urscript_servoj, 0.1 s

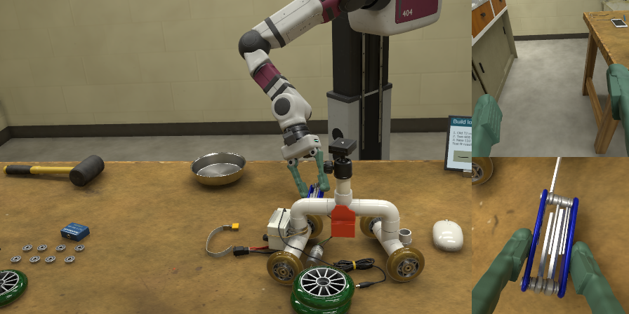R joints -42 55 106 18 -23 94, 270 -539 47, 63 -19 -75, -73 -47 -50, 36. L joints 1 62 51 -33 76 -92, 436 475 228, 71 -68 -21, -64 -74 21, 100. Torso joints 796. Camera 1127 -1280 669, -77 48 -42, 56 82 -9
servoj([-0.7362, 0.9670, 1.8571, 0.3196, -0.3973, 1.6359]) # right
rq_move(163) # right
servoj([0.0230, 1.0746, 0.8835, -0.5676, 1.3281, -1.6062]) # left
rq_move(0) # left
set_torso([0.796])

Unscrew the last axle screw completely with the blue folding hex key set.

servoj([-0.6964, 0.9862, 1.9360, 0.3249, -0.6337, 1.5851]) # right
rq_move(254) # right
servoj([0.0236, 1.0746, 0.8821, -0.5678, 1.3294, -1.6063]) # left
